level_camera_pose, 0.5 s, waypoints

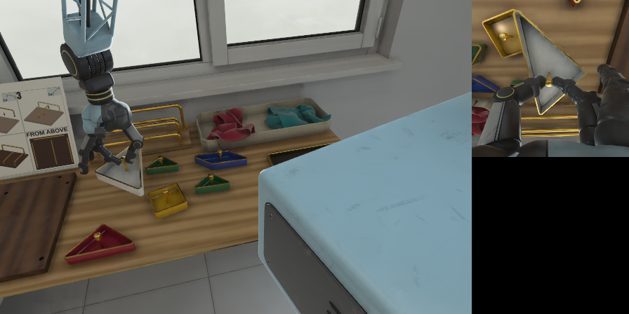R -339 481 662, 0 100 0, -99 0 -13, 9, tips 0 -20 175, 30 94 176, 0 13 178, -30 94 176. Camera 611, -3 60 80, 100 4 0
R415620415500600500401500487009t500500500i500500500m500500500r500500500

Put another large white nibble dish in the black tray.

R467620420500600500401500489000t500518492m500473486
